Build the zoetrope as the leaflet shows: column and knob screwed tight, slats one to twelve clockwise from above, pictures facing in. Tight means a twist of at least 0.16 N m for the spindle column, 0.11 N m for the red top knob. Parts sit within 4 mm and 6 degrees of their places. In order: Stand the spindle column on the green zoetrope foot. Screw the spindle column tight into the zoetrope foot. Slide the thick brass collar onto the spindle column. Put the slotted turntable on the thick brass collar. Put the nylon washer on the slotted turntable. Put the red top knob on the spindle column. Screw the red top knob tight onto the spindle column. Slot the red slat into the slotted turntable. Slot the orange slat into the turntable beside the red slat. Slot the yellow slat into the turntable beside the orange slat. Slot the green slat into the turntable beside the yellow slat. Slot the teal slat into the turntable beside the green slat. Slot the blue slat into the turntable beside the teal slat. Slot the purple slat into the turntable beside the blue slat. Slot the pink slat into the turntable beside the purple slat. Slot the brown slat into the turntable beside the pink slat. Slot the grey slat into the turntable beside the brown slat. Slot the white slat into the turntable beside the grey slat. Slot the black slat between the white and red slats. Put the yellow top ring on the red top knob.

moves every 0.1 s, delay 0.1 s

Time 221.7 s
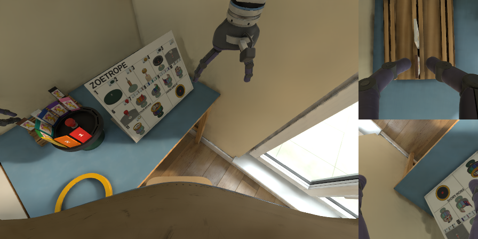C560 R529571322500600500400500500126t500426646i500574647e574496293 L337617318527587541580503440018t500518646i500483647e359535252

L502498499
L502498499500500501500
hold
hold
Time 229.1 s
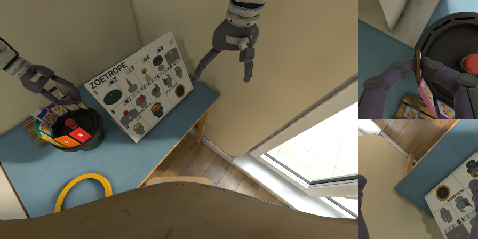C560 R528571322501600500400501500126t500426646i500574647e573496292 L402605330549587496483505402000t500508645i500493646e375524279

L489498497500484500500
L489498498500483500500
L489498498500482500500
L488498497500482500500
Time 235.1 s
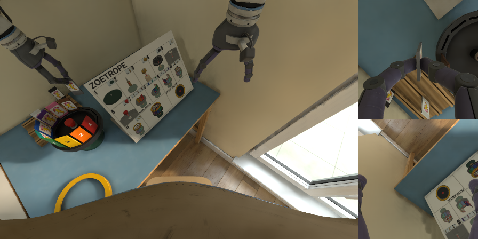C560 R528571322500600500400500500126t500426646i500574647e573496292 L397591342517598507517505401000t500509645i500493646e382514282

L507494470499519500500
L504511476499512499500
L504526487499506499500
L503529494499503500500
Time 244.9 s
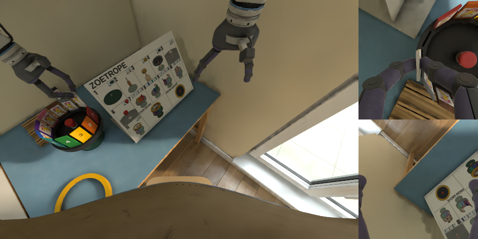C560 R528571322501600500400501500126t500426646i500574647e573496292 L402598331535594498484504401000t500508646i500493646e376517277

hold
hold
L501499498
L500500498500500499500
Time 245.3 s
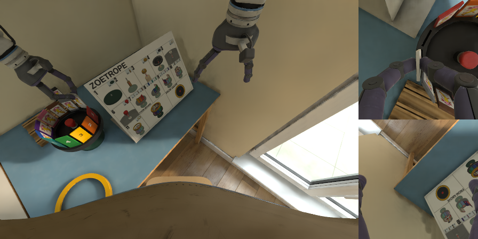C560 R528571322501600500400501500126t500426646i500574647e573496292 L402599331535594499485505401000t500508646i500493646e375518277

L499501498
L499503498
L500504498
L501504498
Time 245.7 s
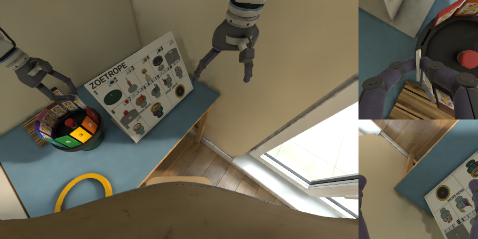C560 R528571322501600500400501500126t500426646i500574647e573496292 L401600330536593499485504401000t500508646i500493646e375519277

L501503498
L501503499
L501504499
L502504498
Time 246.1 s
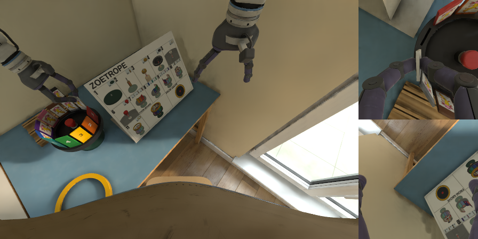C560 R528571322501600500400501500126t500426646i500574647e573496292 L401602330536593499485505401000t500508646i500493646e375520277

L502504498
L501503499
L501502499
hold
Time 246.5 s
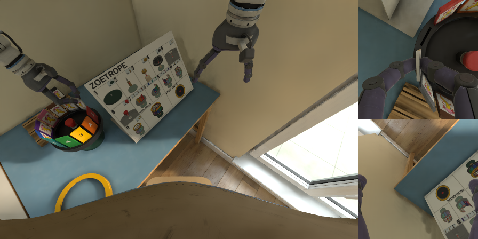C560 R528571322501600500400501500126t500426646i500574647e573496292 L401605330536593499485504401000t500508646i500493646e374521277

hold
L497498499500495500500
L493498499500489500500
L490498498500485500500
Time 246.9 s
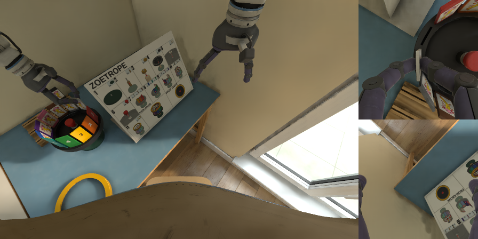C560 R528571322500600500400500500126t500426646i500574647e573496292 L400605330536593500489504401000t500508646i500493646e374522277

L489499498500484500500
L489499498500483500500
L489498497500483501500
L489498496500483501500
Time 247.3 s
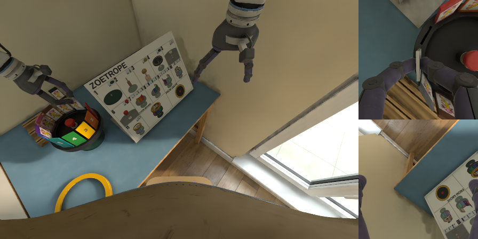C560 R528571322501600500400501500126t500426646i500574647e573496292 L395605330535593509514504401000t500508646i500493646e369524271

L490499495500483500500t500492496i500513494
L491499495500485500500t500497499i500504498
L493499496501488500500t500501500i500499500
L496498497501493500500t500503500i500497500
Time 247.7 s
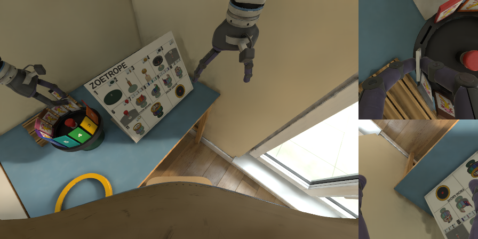C560 R528571322500600500400500500126t500426646i500574647e573496293 L391605329531594516536504407000t500509646i500492646e365526265

Lt500505500i500496500
Lt500508500i500492500
hold
hold
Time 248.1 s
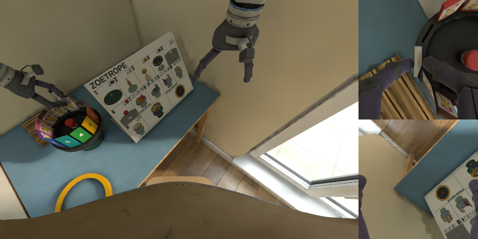C560 R528571322501600500400501500126t500426646i500574647e573496293 L390605329531593518540505408013t500516646i500486646e364526263

Lt500501500
hold
L501495499
L501483499
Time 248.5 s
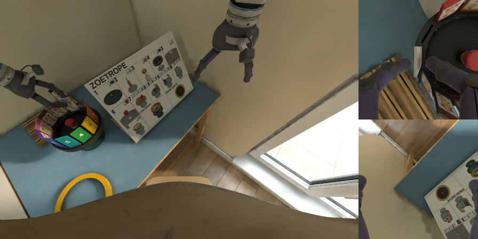C560 R528571322501600500400501500126t500426646i500574647e573496293 L390605329531593518539505408018t500518646i500483646e364526263

L499471500500499500500
L494466503501497501500e503486501
L487470509502494502500e503486501
L477489517504489503500
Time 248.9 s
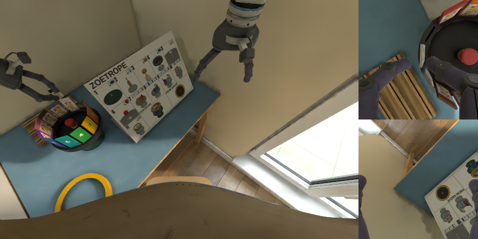C560 R528571322501600500400501500126t500426646i500574647e573496293 L388594330530593520542506410018t500518646i500483646e364523262

L468510524506485504500
L462524529507482505500
L458530532508480506500
L457532533508479506500
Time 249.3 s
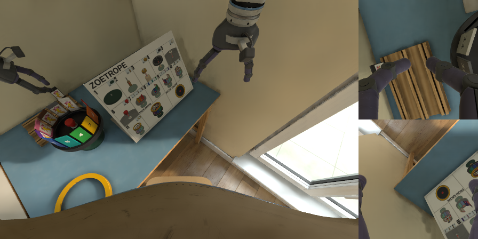C560 R528571322501600500400501500126t500426646i500574647e573496292 L373599341519593533561515422018t500518646i500483646e365523264

L458531532508480507500
L462528530507481507500
L467525527506484507500
L475519521505487506500
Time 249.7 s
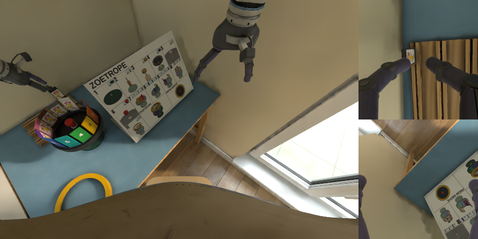C560 R529571322501600500400501500126t500426646i500574647e574496292 L356612355501590544578527443018t500518646i500483646e369531272

L483513513504491504500
L492506506
hold
hold
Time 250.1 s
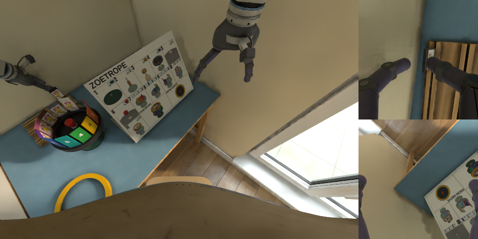C560 R528571322501600500400501500126t500426646i500574647e574496292 L349617360493588547582532452018t500518646i500483646e374536278

hold
L501505499
L501513499
L502514498500500501500
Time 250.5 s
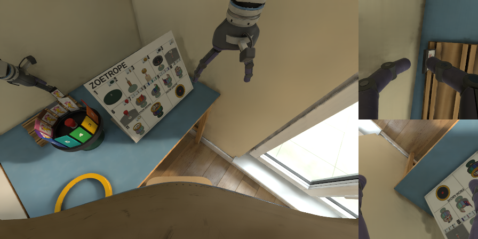C560 R528571322501600500400501500126t500426646i500574647e573496292 L349619361492588547582533452018t500518646i500483646e374537278

L502511498t500495500i500504500
L501509498
L501507498t500495500i500504500
L502504498t500495500i500505500
